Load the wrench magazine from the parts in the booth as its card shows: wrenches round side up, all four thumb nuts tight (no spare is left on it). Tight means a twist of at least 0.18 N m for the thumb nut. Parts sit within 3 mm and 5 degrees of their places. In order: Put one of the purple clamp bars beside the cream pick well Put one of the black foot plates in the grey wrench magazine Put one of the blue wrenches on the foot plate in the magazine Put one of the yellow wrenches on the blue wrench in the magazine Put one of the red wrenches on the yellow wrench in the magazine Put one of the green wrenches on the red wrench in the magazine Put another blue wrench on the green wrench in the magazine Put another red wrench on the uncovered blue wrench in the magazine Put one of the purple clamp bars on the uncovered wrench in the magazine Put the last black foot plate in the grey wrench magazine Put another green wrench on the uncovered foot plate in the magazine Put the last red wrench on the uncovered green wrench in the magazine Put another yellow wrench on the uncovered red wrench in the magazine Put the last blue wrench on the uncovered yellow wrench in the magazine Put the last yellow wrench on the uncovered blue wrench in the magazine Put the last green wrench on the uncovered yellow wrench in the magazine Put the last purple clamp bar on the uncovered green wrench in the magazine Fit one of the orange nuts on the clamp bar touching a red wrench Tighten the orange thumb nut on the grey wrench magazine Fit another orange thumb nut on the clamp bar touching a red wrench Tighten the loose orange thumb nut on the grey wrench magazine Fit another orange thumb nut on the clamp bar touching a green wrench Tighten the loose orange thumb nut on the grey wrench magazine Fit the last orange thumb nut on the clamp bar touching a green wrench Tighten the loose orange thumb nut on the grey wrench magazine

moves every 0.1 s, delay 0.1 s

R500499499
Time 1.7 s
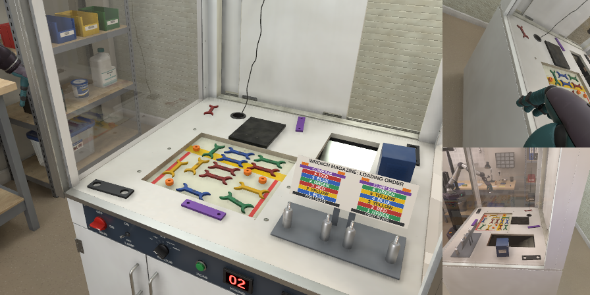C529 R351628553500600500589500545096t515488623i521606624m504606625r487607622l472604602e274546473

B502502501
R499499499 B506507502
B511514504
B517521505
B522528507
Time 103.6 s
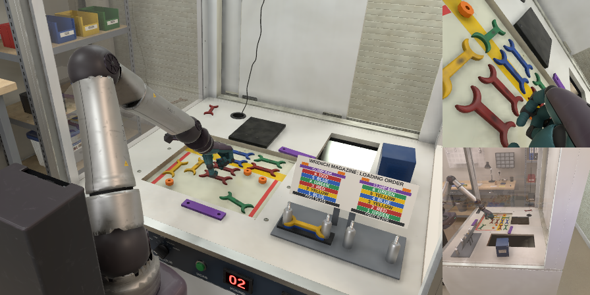C529 R501672510524597490548497588012t517528607i518566608m507544574r490540566l478539559e438563435

R491505513
hold
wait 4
R501499499
R502499499
hold
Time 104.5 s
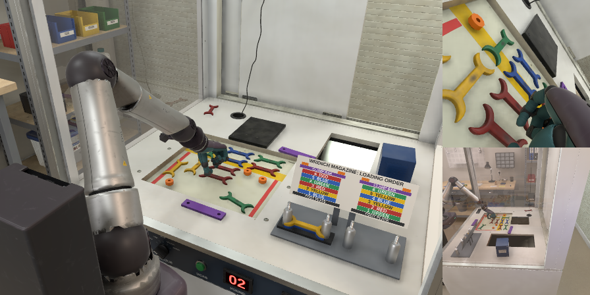C529 R498674515524597491548496588012t517528607i518566608m507544574r490540566l478539559e435567439

hold
hold
R501504499
R502509500
R502515501
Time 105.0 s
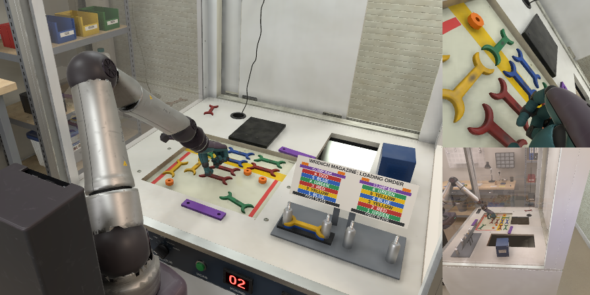C529 R498675515524597491547496588012t517528607i518566608m507544574r490540566l478539559e435568439

R502517501
R501516500
R501513499
R500508499
hold
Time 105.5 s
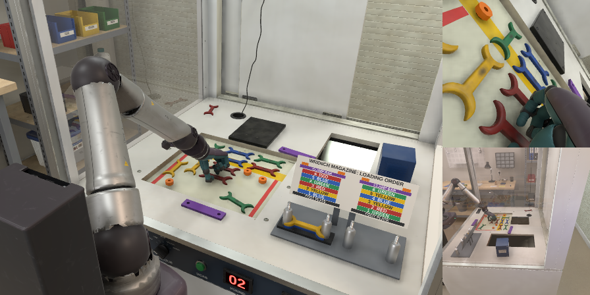C529 R499681516524597491548496588012t517528606i518566608m507544574r490540566l478539559e435571444

Rt501500500
hold
hold
Rt501505500i500495500
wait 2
Ri500496501
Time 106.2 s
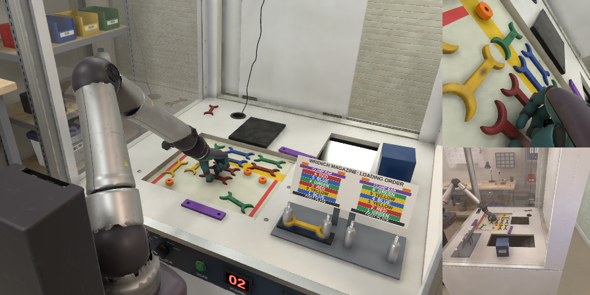C529 R499682516524597491548496588006t517532606i518562607m507544574r490540566l478539559e435572444

Ri500496501
Rt500502501i500496501
R500500497t500499500i500499500
R500497497t501503498i501497498m500500498r500500498l501500499
R501492497t501507496i501494496m500500497r500500497l501500497
R501485498t501508496i501493496m500500497
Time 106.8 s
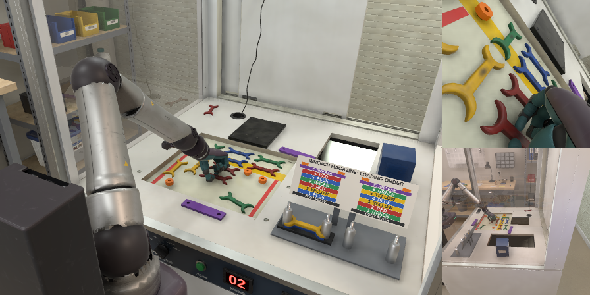C529 R499681516524597491548496588004t517533606i518559607m507544573r490540566l479539559e435572444

R501478499t500506498i501494498m500500497r500500497l501500497
R500476500t500503499i501496499m500500497r500500497
R500481500m500500497l500500498
Rt500504498m500500497r500500497l500500498
Ri500495498m500500497l500501498
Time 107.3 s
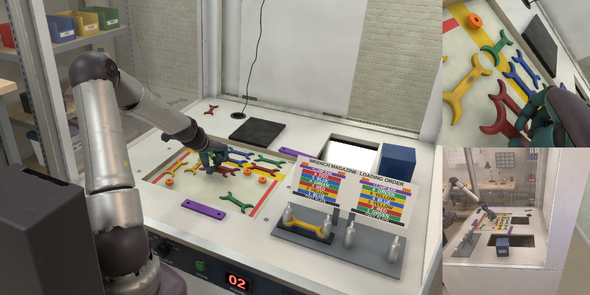C529 R499674516524597491547496588003t518533606i519559608m507544568r490540561l479539555e436568439

hold
Rm500501498r500501498l500501499
R500499499
R503497494
R508494485m500500499r499501499l500501499
R516489472
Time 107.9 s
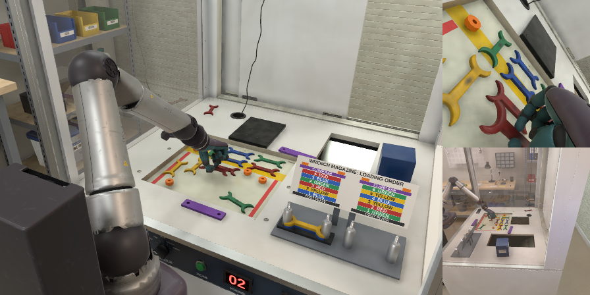C529 R499673516524597491547496588004t518533606i518559608m507545564r490541558l479541552e436567439

R523484460
R527481450
R529480446500499501500
R530479445
R531479445
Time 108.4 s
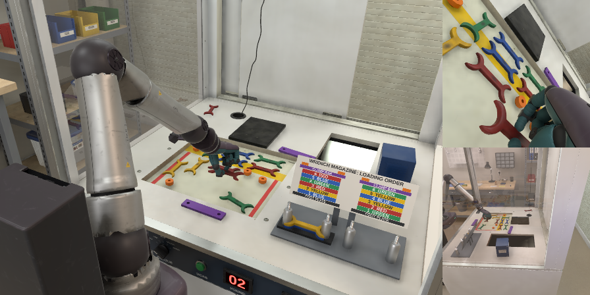C529 R508667499524597491547496588004t518533606i518559608m507545564r490542557l478541552e443558427

R531479445
R532478446501500500500
R531479449
R530481452
R530483455e513493459
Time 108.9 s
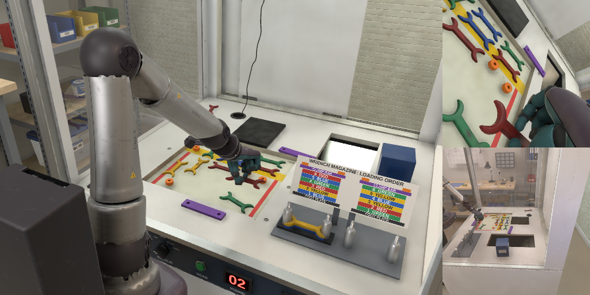C529 R521658476524597492547496588004t518533606i518559608m507545564r490542557l478541552e456548405

R532485456500499500500e508496468
R535487457500499501500e506498477
R541490458
R547493460
R551497464
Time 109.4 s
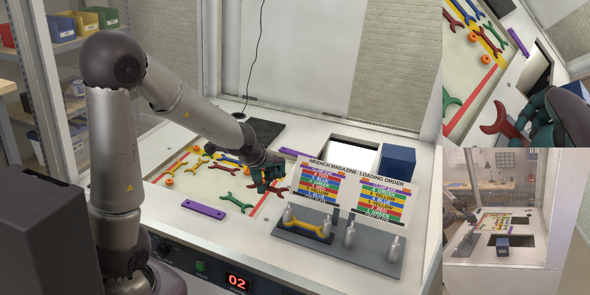C529 R537651455523597492546496589004t518533606i518558608m507545564r490542557l478541552e461547391

R551501467
R544504473t500505498r500501499
R535506479t500506497i501494496
R522504486t501507497i502493496m500500499
R511502493t500505498i501494497r500501499l500500499
